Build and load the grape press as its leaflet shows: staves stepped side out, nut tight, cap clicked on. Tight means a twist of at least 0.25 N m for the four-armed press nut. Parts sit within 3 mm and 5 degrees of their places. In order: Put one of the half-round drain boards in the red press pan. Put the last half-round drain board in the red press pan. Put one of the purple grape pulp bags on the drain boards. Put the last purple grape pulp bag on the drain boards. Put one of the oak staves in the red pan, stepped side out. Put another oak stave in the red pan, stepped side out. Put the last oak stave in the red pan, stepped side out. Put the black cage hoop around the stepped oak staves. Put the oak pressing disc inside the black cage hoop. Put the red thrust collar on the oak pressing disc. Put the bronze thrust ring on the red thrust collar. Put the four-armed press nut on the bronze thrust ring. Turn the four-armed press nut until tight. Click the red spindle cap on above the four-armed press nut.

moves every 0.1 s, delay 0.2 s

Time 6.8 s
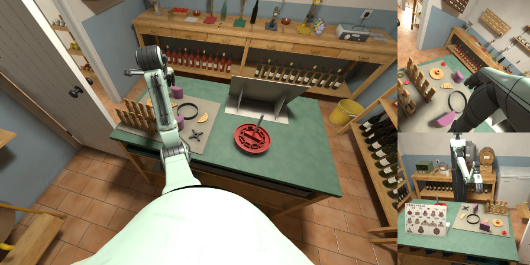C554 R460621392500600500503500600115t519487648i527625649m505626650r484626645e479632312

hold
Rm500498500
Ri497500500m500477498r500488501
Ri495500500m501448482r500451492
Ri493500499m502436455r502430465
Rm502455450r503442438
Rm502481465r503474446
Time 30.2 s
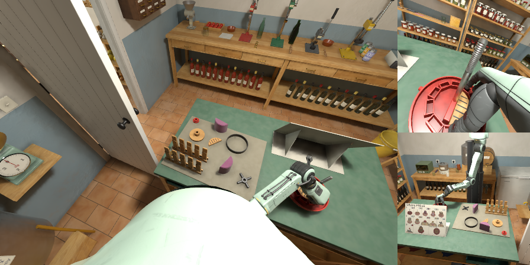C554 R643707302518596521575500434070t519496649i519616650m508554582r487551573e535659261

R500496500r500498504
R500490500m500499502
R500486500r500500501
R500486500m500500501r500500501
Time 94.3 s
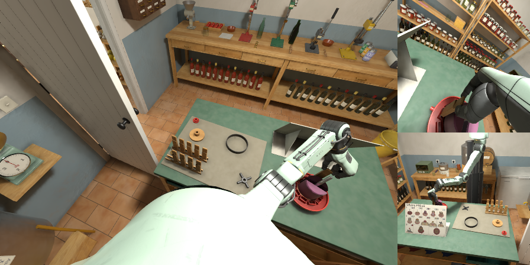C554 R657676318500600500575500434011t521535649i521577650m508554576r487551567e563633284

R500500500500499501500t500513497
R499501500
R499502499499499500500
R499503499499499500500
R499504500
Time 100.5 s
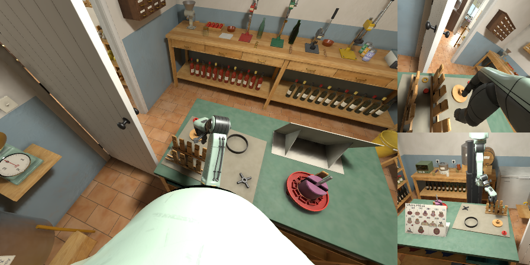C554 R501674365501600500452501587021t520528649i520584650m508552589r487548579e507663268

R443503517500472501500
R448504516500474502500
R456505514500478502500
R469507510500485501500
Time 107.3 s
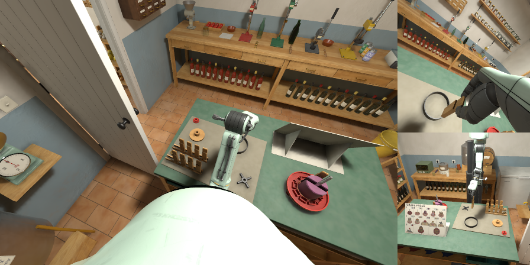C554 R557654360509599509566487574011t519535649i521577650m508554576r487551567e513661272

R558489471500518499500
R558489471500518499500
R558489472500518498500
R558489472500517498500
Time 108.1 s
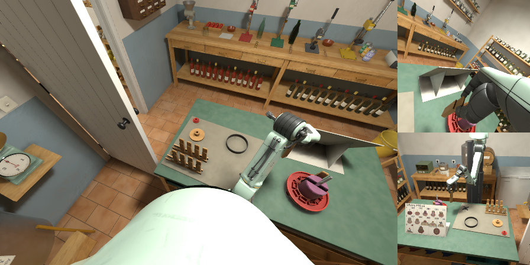C554 R608645334514599504595485528011t520535649i521577650m508554576r487551567e532656275

R559492473500522498500
R558495474500525498500
R556498476499527498500
R548503479499527499500
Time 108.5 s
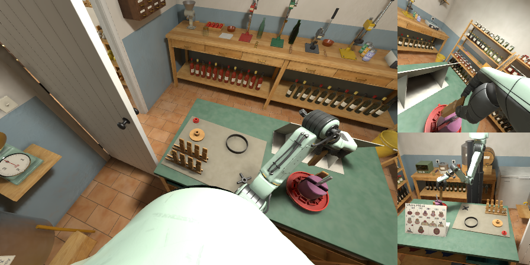C554 R634641323517599500598483497011t520535649i521577650m508554576r487551567e545649277

R539507484500527500500
R529509488501525501500
R520510491501522501500
R514512494501521502500
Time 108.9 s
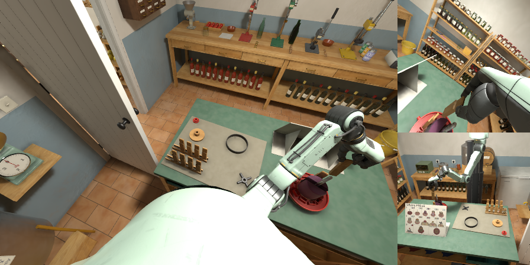C554 R654643314515599494589484458011t520535649i521577650m508554576r487551567e557639282

R511513495501520502500
R509514496502521502500
R507516497502522502500
R505516498503521502500
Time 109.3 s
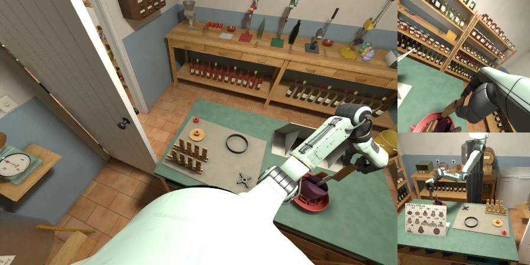C554 R660649311509599492572488431011t520535649i521577650m508554576r487551567e565630286

R503517498504521502500
R503517498504521502500
R502517499503520501500
R501515499503517501500
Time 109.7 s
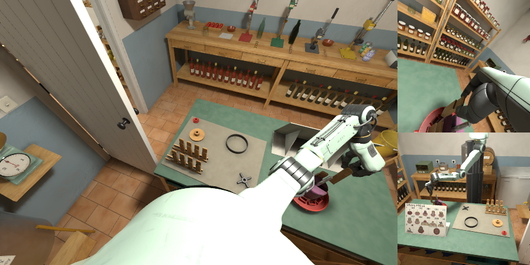C554 R662657310504600495545494411011t520535649i521577650m508554576r487551567e572619289

R500511499503513501500
R500506499502509500500
R499502500501504500500
hold
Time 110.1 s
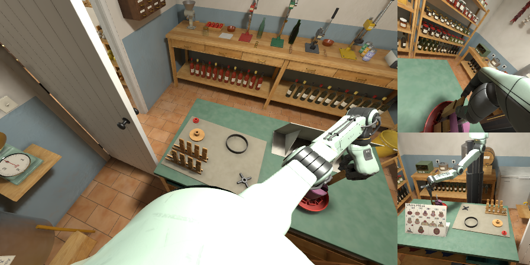C554 R662663310501600498523498403011t520535649i521577650m508554576r487551567e578606291

hold
hold
R500501500
R500506500e500506500
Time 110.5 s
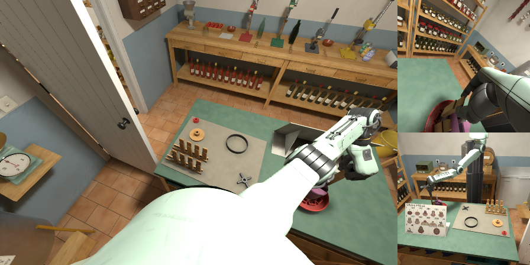C554 R662663310501600499521499402011t520535649i521577650m508554576r487551567e579604292

R500514500e500515500
R500521500e500520500
R500523500e500520500
R500520500e500519500
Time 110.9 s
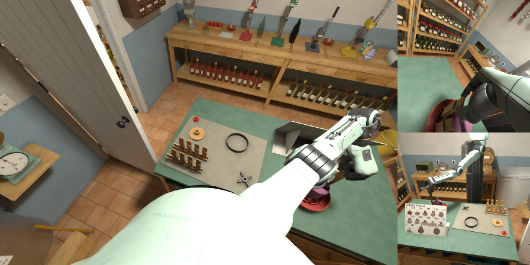C554 R662664310501600499521499402011t520535649i521577650m508554576r487551567e579603292

R500514500e500519500
R500506500e500512500
hold
hold
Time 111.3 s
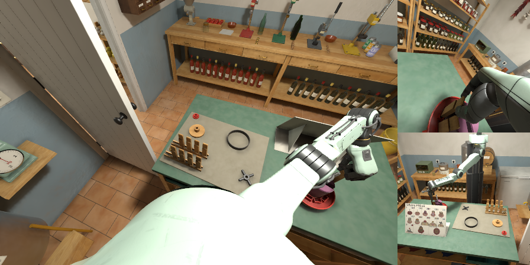C554 R662663310501600499521499402011t520535649i521577650m508554576r487551567e579604292

hold
hold
hold
hold
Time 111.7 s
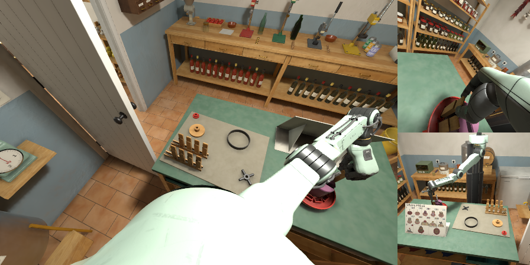C554 R662663310501600499521499402011t520535649i521577650m508554576r487551567e579604292

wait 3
R499500500
R498500499501500500500
R498501499
R498502498501501500500
R498503499
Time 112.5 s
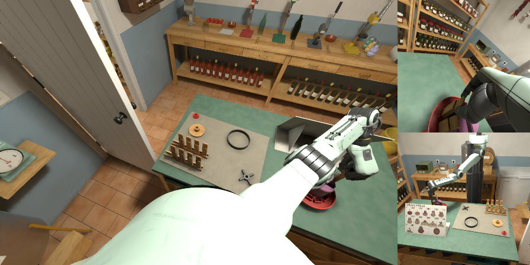C554 R662663310501600500521499402011t520535649i521577650m508554576r487551567e579606291

R499504500
R500504500
R500504500
R500505500
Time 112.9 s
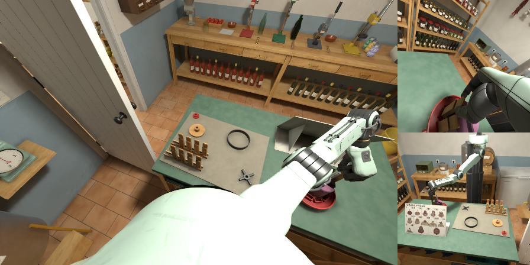C554 R661665310501600500520500402011t520535649i521577650m508554576r487551567e578607291

R500505500
R500504500
R500504500
R499504500
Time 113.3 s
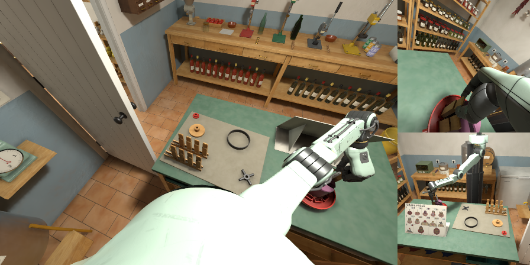C554 R661667310501600500520500402011t520535649i521577650m508554576r487551567e579607291

R499504500
R500503500
R500502500
R500500500
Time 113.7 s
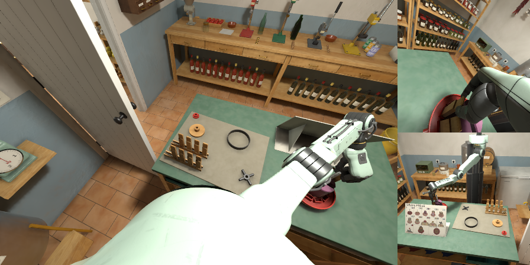C554 R661669310501600500520500402011t520535649i521577650m508554576r487551567e578607291

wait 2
Rt501507498i501493498
Rt500501500i500499500
Rt500499500i500501500
hold
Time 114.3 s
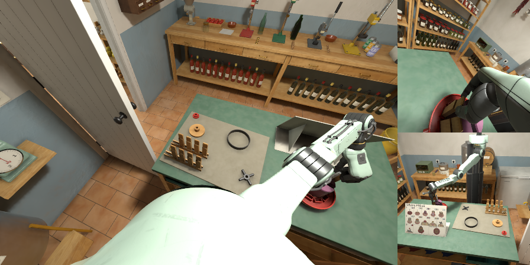C554 R661669310501600500520500402011t520535649i521577650m508554576r487551567e579607291

Rt500499500i500501500
Rt500499500
Rt500497500i500503500
Rt500496500
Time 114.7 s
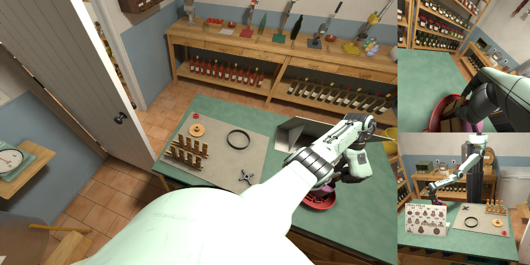C554 R661669310501600500520500402014t519533649i520579650m508554576r487551567e579607291

Ri500501500
Rt500496500
R499495500
R499487500t499497500
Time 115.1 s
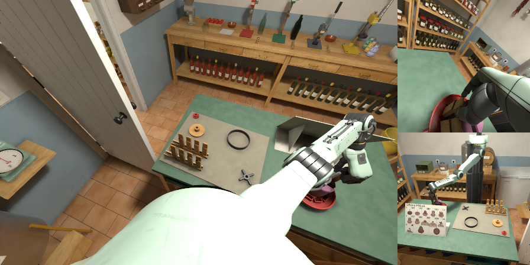C554 R661669310501600500520500402017t520532649i520582650m508554576r487551567e579607291

R499481501
R500481500t499500500m500499503r500499503
R500486500t500502500m500499507r500499506
R500494500500500500500m500500507r500497508
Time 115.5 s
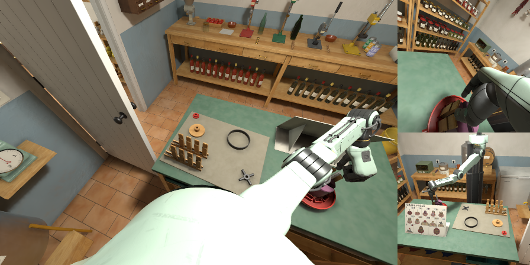C554 R661663310502600500520500402020t520529649i520581650m508554576r487551568e578607291

R500499500m500500504r500498508
Rm500498505
Rm500498505r500500503
Rm499502503
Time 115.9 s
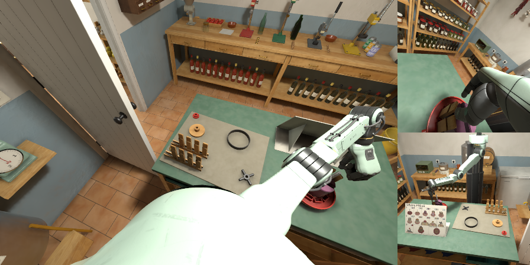C554 R661661310502600501521500402017t520531649i520581650m508553583r487548577e578607291

Rt500497501i500505501m499503504r500500501
Rt499486502i502518502m499502518
Rt500471502i505530501m498520546
Rt501468499i509535498m498557556
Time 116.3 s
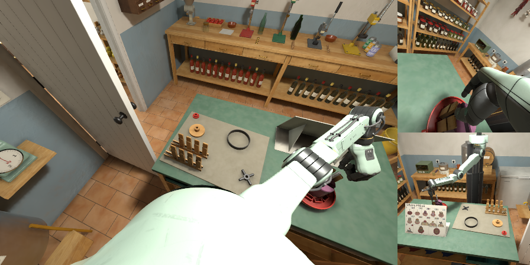C554 R661661310502600501521500402021t519529649i521585651m508553589r487548579e578607291

Rt501471497i507521498m501564541
Ri505513497m502543516
Rm502523501
hold
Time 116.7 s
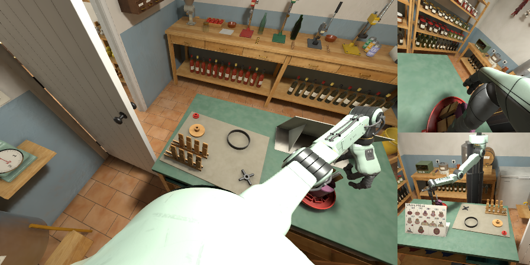C554 R661661310502600500521500402105t520492649i529621651m507611651r487548579e578607291

hold
hold
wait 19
R498496502500496500500t500506501i500496501m500499500
R496493504499491501500t500509501i500492501m500495500
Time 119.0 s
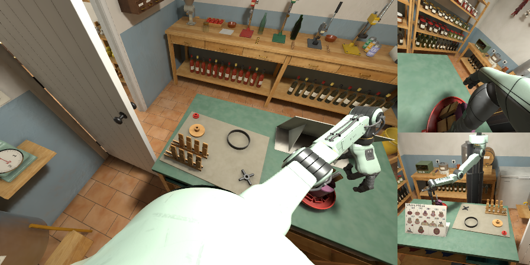C554 R661661310502600500521500402115t520487648i530625649m508625650r487548579e578607291

R493489507498484501500t499511501i500490501m500492500
R490484509497479501500t499511500i500490500m500490500
R487482510496476501500t500511500i500490500m500490500
R485482512495474501500t500511500i500490500m500489500
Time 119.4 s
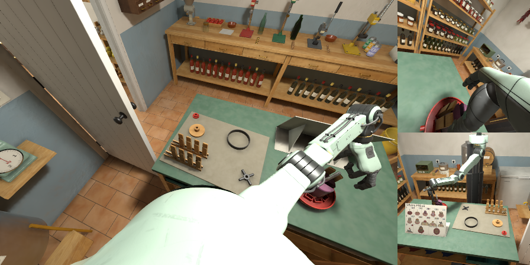C554 R660658312501600499534499406103t520496649i530617650m508620650r487548579e575613291

R482485513495474502500t500511500i500490500m500489500
R479487512495475502500t500511500i500490500m500489500
R473490513495474501500t500510500i500490500m500489500
R466493515495474501500t500509500i500489500m500489500
